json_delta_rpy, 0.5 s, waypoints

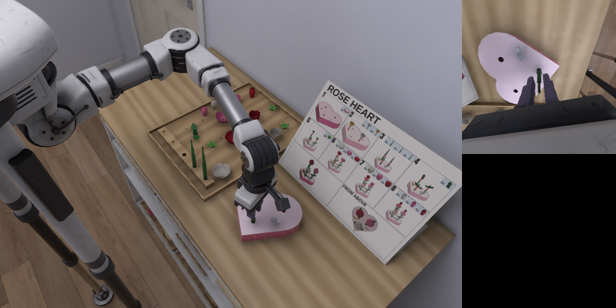R 419 -441 98, 0 0 -100, -100 10 0, 18. Base. Camera 3 -637 858, 55 35 -76, 54 -84 0

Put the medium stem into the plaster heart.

{"arm": {"position": {"x": 12.7, "y": 37.0, "z": 85.8}}, "base": {"forward": -0.3, "left": -0.1, "turn_left": 0.0}}
